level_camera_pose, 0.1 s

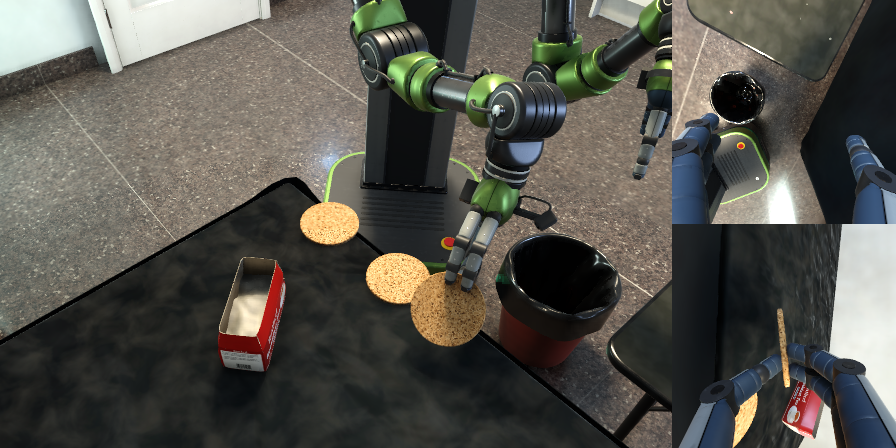R 167 612 490, -42 54 -72, -28 -84 -47, 2, tips 0 -9 144, 12 10 146, -12 10 146. L 514 602 756, 4 99 -13, -50 -10 -86, 126, tips 0 75 145, 12 -74 147, -12 -74 147. Camera 704, 0 72 70, 100 0 0
R542653373458554428472416453002t500500500i500500500m500500500 L629650439504599487450490414126t500500500i500500500m500500500

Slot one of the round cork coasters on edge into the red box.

R541653373460553426476415452000t500505498i500495498m500495498 L629651439
